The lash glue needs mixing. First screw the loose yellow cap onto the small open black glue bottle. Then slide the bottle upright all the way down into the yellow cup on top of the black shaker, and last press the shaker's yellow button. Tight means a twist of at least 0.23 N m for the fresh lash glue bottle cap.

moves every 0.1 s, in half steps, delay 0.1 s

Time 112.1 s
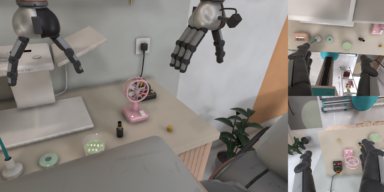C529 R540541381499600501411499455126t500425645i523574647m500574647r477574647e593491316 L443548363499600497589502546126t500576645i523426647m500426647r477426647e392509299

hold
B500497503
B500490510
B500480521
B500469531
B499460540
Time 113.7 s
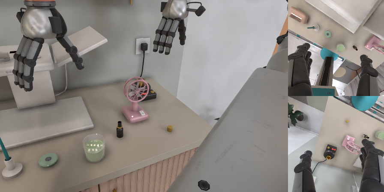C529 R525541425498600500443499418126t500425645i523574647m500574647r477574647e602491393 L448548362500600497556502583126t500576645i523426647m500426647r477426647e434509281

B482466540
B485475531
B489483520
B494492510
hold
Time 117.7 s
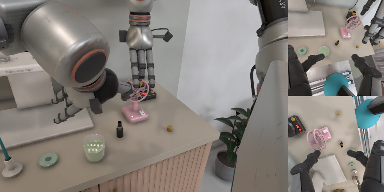C529 R495560392499600499522499402066t500450645i523598633m500533635r477603629e577485406 L481560348499572570597484517067t500550645i523397629m500466636r477397629e424519245

R456578462499456502500t500510492m500497498e431524515 L547550490546550518500t500490492m500503497
R462584471499458502500t500510489m500496500e437548528 L539560494546550518500t500491489
R468586479499466502500t500512487m500497499e443548525 L526564500544546517500t500488488
R472580484499474502500t500510491e448534514 L513564501539540513500t500492496i500501501m500505498r500501501
R479566489499484502500t500508495 L504554500528528508500t500494502i500503503m500513495r500503503
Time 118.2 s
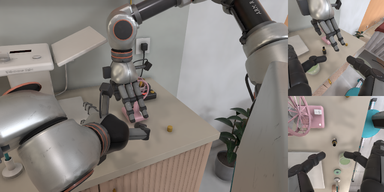C529 R484582383500600499556499417041t500467632i523598633m500525631r477603629e558492410 L492574346526540588595504470046t500534632i523397629m500470631r477397629e418541235

R487552494t500506499m500499500 L502542501517516506500t500503501i500501500m500500501r500501500
R493534500499498502500t500498504i500504497m500493498r500498502 L500528504508508503500t500500497i500499499m500496502r500499499
R496520502t500502500m500499500r500500501 L500516504t500500495i500498498r500498498
R494510501m500501501 Lt500498497
Rt500503498i500503498m500503501 Lm500499500
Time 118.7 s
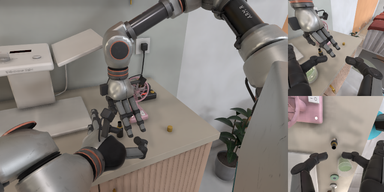C529 R482593382499600498560499420032t500472630i523601631m500521630r477602629e549497411 L493582346535531588591511460042t500532630i523398629m500472631r477398629e418550232

hold
hold
Rt500501500
hold
L493502500
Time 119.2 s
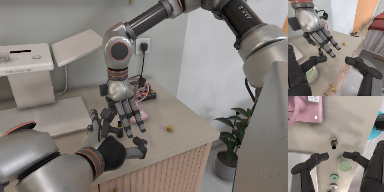C529 R481593381499600498560499420032t500474629i523602630m500524631r477602629e549497411 L493582346535531588591511460042t500531629i523397629m500471631r477397629e418550232

L490502501
L492502502
hold
hold
R497498501500500504500m500499500
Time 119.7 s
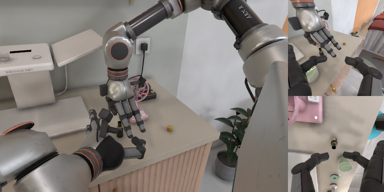C529 R481593381499600498560499420032t500474629i523602630m500524631r477602629e549497411 L492582346535531588591511460042t500531629i523397629m500471631r477397629e418550232

R497498501498500511500t500502499i500500499m500496498r500499501
R498498503496500514500t500501500i500501499m500499500r500500499
R503496507494500517500i500502498
R503500507492500519500i500504496r500501499
R503506507494500517500
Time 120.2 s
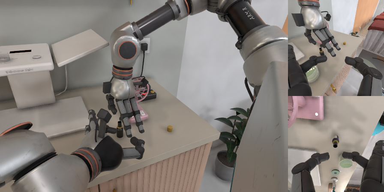C529 R481592382487599494560503420030t500475629i523600631m500522630r477601629e556499414 L492583346535531588591511460042t500531629i523397629m500471631r477397629e418550231

R501514506497500512500
R501520503497500508500
R499524502
R499528502499500502500
R500530500
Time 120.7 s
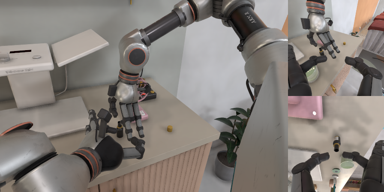C529 R481597383479597491560506420030t500475629i523600631m500522630r477603629e561503417 L492583346535531588591511460042t500531629i523397629m500471631r477397629e418550232

R500526500
R502520501e494514506
R500512500
R500506500
hold
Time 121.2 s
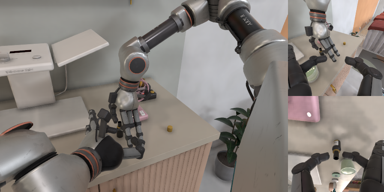C529 R481603383478597491560506420030t500475629i523600631m500522630r477603629e559506418 L492583346535531588591511460042t500531629i523397629m500471631r477397629e418550232

hold
hold
hold
R501500498
Rt500503500i500503498m500497500
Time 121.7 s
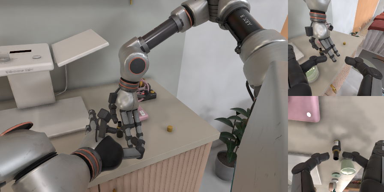C529 R481603383478597491560506420030t500475629i523600631m500522630r477603629e559506418 L492583346535531588591511460042t500531629i523397629m500471631r477397629e418550232

Rt500505500m500495500
Rt500505500
Rt500504500m500495500
Rt500503500m500495500
Rt500503500m500495500
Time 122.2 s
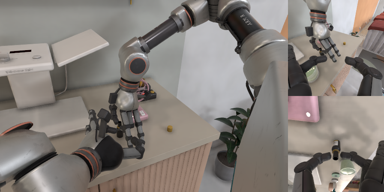C529 R481603383478597491560506420019t500480629i523602629m500517630r477603629e559506418 L492583346535531588591511460042t500531629i523397629m500471631r477397629e418550232

Rt500503500m500495500
Rt500504500m500495500
Rt500504500m500495500
Rt500504499m500495500
Rt500501498i500499501m500497498r500499501
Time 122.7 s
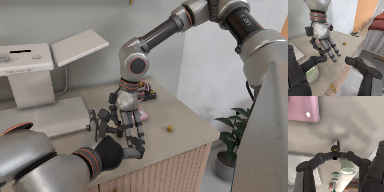C529 R481603383478597491560506420010t500484630i523602629m500511631r477603629e559506418 L492583346535531588591511460042t500531629i523397629m500471631r477397629e418550232

R502502501t500504496i500495504m500493495r500495504
Rt500506495i500494505m500489492r500494505
R500500500i500494505r500494505
Rt500507497i500494505m500488494r500494505
R500494500i500494505r500494505
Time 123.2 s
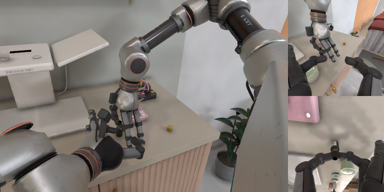C529 R482603383478597491560506420008t500484628i523597634m500510630r477597634e559506418 L492583346535531588591511460042t500531629i523397629m500471631r477397629e418550232

R504486498i500493505r500493505
R519482493i500493504r500493504
R534484488i500496503r500494504
R547490483i500495503r500494504
R555496481500500500500i500495503r500493504
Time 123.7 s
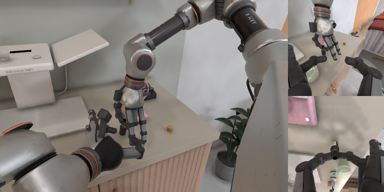C529 R487599381478597491560506420008t500484629i523589640m500509630r477588640e563505418 L492583346535531588591511460042t500531629i523397629m500471631r477397629e418550232

R554500483i500498501r500497502
R551502483i500498501
R544504483i500498501r500499500
R536504485r500500499
R524512489e514512504
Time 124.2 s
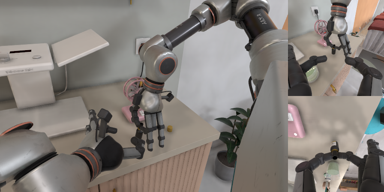C529 R501600377478597491560507420008t500484629i523584643m500509630r477583643e575505418 L492583346535531588591511460042t500531629i523397629m500471631r477397629e418550232

R512516496i500498501r500497501
R504516500r500495502
R502512501
R500506500
hold
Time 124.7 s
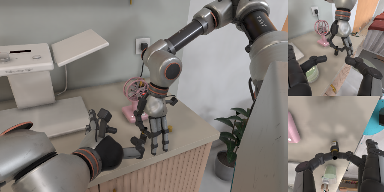C529 R503603376478597491560506420008t500484629i523582644m500509630r477579644e576507419 L492583346535531588591511460042t500531629i523397629m500471631r477397629e418550232

hold
R496504502498500492500
R492504502498500482500
R490504501497500479500
R492504502496500481500t500505497i500499500m500491495
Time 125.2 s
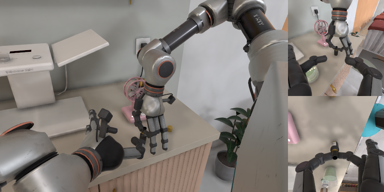C529 R502603376486599490560500420008t500484628i523582644m500509630r477578645e572505419 L492583346535531588591511460042t500531629i523397629m500471631r477397629e418550232

R496502502t500502499m500497498
Rt500499500i500501500m500501500
Rt500498500i500501500
R500500500t500497500m500502500
Rt500497500m500502500
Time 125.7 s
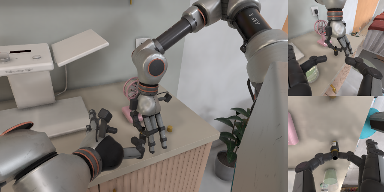C529 R501603376493599489560496420011t500482629i523582644m500511630r477578645e567505418 L492583346535531588591511460042t500531629i523397629m500471631r477397629e418550232

R500498500t500494500i500503498m500508500r500504498
R500490500t500490501i500510493m500512500r500514492
R500480500t500493501i500515490r500517491
R503464502501498498500t500496500i500515489r500514492 L503504507
R510454507501492498500i500511492r500511492 L505508518
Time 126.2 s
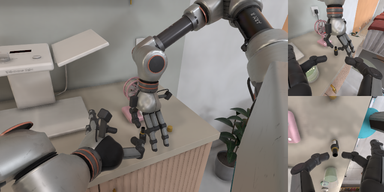C529 R501600376493599489560495420030t500474629i523593637m500522630r477593637e568504418 L492583346535531588591511460042t500531629i523397629m500471631r477397629e418550232

R526464519503474499500i500507494r500506495 L513512532
R543482533504454500500m500501500r500507494 L517516544
R553496539504438500500i500503498m500502500r500506495 L518520550e514516552
R557504541506428499500 L517520551
R553506539507424500500e570560510 L517522551
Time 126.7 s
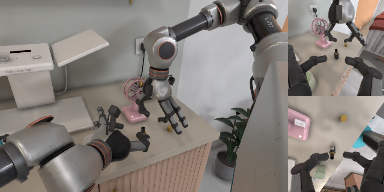C529 R512593383496599490586498450033t500474628i523602629m500524630r477602630e584508419 L495587357535531588591511460042t500531629i523397629m500471631r477397629e420553242

R551506535509424501500 L516524549
R551512535507424500500 L515528548
R547518535507426500500 L516530546
R534528524507430500500 L514528540
R519534515508438498500 L513524532
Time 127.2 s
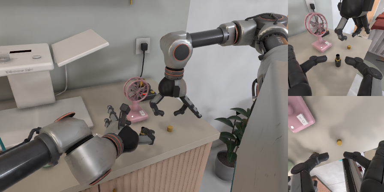C529 R525597392500600495598501519034t500474629i523603629m500525630r477602629e603528420 L500594370535531588591511460042t500531629i523397629m500471631r477397629e425559255

R506526506507458500500 L509518520
R500516500504478500500 L505512510
R500508500
L502502501
hold
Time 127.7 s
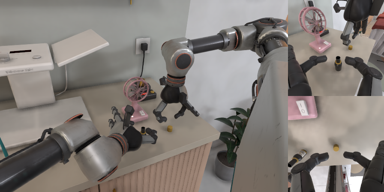C529 R527602393501600499589499545034t500474629i523603629m500525630r477602629e605531420 L502598375535531588591511460042t500531629i523397629m500471631r477397629e428563260

R500500500
hold
hold
L502498501
L503498499
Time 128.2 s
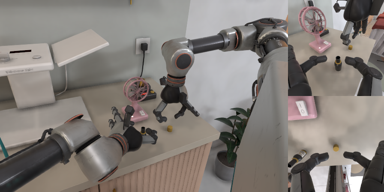C529 R527602393501600499589499545034t500474629i523603629m500525630r477602629e605532420 L502598375535531588591511460042t500531629i523397629m500471631r477397629e428563260

hold
hold
R501512498m500499500 L503512502t500498500m500502500
R502524497 L504526505t500497499i500501501m500503499r500501501
R500532496 L506536506t500498500i500499500m500502500r500499500
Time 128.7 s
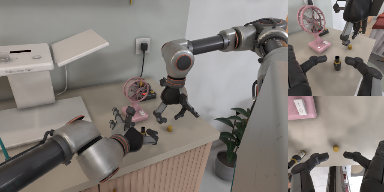C529 R527605393501600499589499545033t500474629i523603629m500525630r477602629e604531420 L503601375535531588591511460039t500530629i523398629m500472631r477398629e429566260

R500534496 L507538507
R502532497 L506536506e515540503
R503526499 L506530506
R502518501 L502520504
R500510500 L501512503499500502500
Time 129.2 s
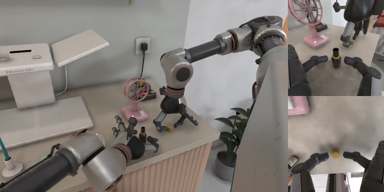C529 R528612392501600499589499545033t500474629i523603629m500524630r477602629e602530421 L504609377535531588591511460037t500528629i523398630m500473631r477398630e432573261

hold
R500502500
hold
L500500500
hold
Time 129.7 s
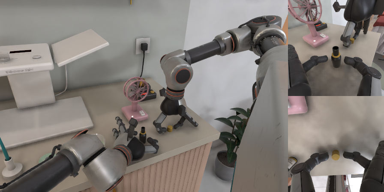C529 R528613392501600499589499545033t500474629i523603629m500524630r477602629e602530421 L504610377535531588591512460037t500528629i523398630m500473631r477398630e432574261

L501500503
R498502499t500503500m500497500 L503502507t500498500i500499499m500503500r500499499
Rt500505500m500495500 Lt500496500m500505500
Lt500496500m500505500
Rm500495500 Lt500496500i500499499m500505500r500499499
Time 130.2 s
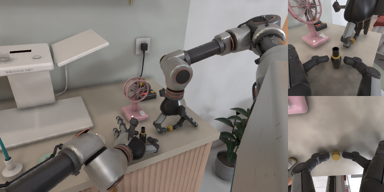C529 R527613392501600499589499545027t500476629i523603629m500521630r477602629e601529421 L504610378535532588591512460033t500527629i523398630m500476631r477398630e433574262

Rt500503500m500495500 Lt500497500m500505500
Rm500495500 Lt500497500m500505500
Rt500503500m500495500 Lt500497500m500505500
Rt500504500m500495500 Lt500496499m500505500
Rt500504500m500495500 Lt500496499m500502500
